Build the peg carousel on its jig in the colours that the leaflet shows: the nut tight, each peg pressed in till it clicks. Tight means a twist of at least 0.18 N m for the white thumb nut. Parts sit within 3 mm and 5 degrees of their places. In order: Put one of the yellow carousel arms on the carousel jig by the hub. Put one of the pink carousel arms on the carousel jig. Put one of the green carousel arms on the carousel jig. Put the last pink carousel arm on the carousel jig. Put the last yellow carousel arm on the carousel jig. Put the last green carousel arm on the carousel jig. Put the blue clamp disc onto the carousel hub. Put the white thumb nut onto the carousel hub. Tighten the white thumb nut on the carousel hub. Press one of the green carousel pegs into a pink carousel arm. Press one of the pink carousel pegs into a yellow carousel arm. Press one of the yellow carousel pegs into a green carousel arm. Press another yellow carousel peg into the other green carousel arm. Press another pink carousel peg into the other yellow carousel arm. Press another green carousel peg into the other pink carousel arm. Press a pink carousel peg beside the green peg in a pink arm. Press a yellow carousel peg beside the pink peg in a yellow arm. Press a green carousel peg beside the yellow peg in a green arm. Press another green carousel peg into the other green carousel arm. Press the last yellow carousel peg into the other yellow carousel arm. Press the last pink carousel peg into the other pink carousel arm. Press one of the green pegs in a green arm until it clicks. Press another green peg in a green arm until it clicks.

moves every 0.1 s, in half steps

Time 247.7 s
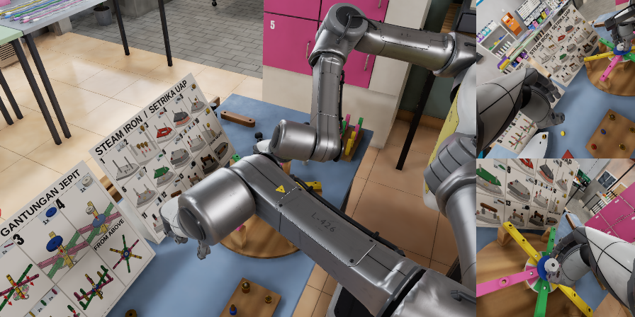C541 R513668427500600501469499595028t514525635i526570635m507568635r488547560e561590476 L477638353500600500561500421032t515473634i525425635m507425635r489456571e565591285

Rt499495499i500507500m500509500r500498503
Rt499491499i500510500m500513500r500499505
Rt499495500m500510500r500499506
Rt500499500r501499506
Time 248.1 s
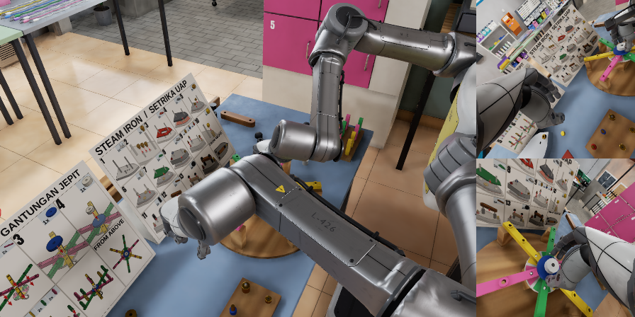C541 R513668427500600501469499595046t513518634i526580635m507581635r489545566e561590476 L477638353500600500561500421032t515473634i525425635m507425635r489456571e565591285

Rt500502500i500502500r501499505
R503498501500496500500r501498504
R502498499500480500500r500499503
R502498499498462501500
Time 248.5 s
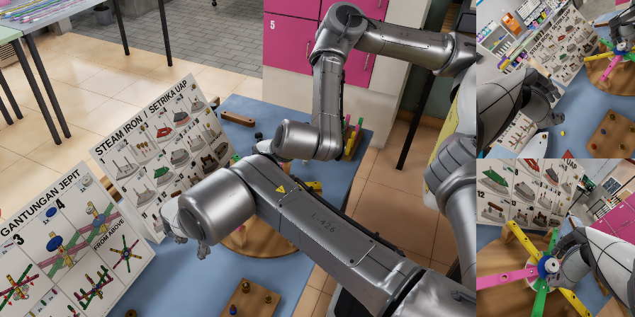C541 R513668427500600501459499591045t514520634i526581635m507581635r489543571e562589477 L477638353500600500561500421032t515473634i525425635m507425635r489456571e565591285

R501498502498440501500
R501498502500424500500
R503498501500418500500e512488563
R502498499498418501500e516492570
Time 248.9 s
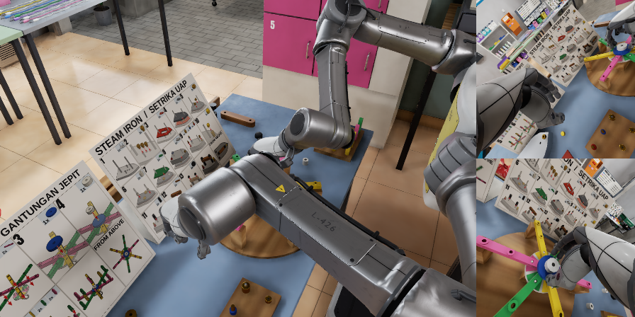C541 R512668427500600501416499555045t514520634i526581635m507581635r489544571e564587489 L477638353500600500561500421032t515473634i525425635m507425635r489456571e565591285

R502498499497416499500e517500574
R502498499497416499500e518508576
R502498499498416501500e519512574
R502498499498416501500e522514569
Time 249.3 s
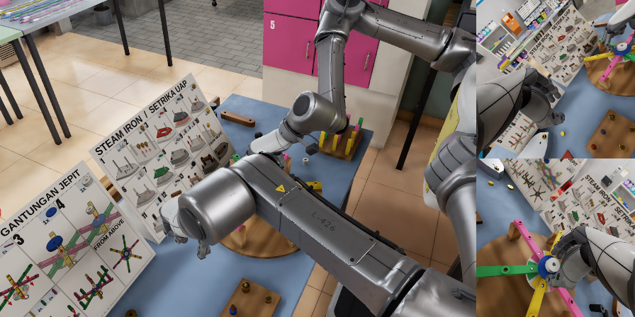C541 R512668426500600502400500493045t514520634i526581635m507581635r489544571e568587505 L477638353500600500561500421032t515473634i525425635m507425635r489456571e565591285

R502498499496416499500e523508558
R503498501496418499500e520498544
R503498501497418499500e517480522
R503498501497418499500e513458494
